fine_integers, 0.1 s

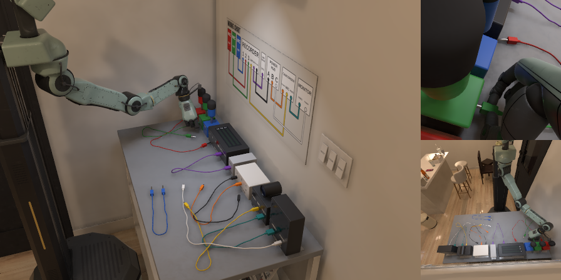R 726 291 825, 25 30 -92, -13 -93 -33, 1, tips 21 41 128, 27 68 131, 8 54 75, -14 52 67. Base. Camera 211 -1566 1894, 26 81 -52, 95 -32 -1
72615,29125,82457,-27877,2395,-3300,111,2052,4074,12756,2692,6803,13102,819,5388,7544,-1370,5207,6748,0,0,0

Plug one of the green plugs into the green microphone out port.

73284,29232,82445,-27846,2340,-3315,0,2445,5617,12020,2751,5176,12103,817,5340,7621,-1369,5216,6750,28,0,-4
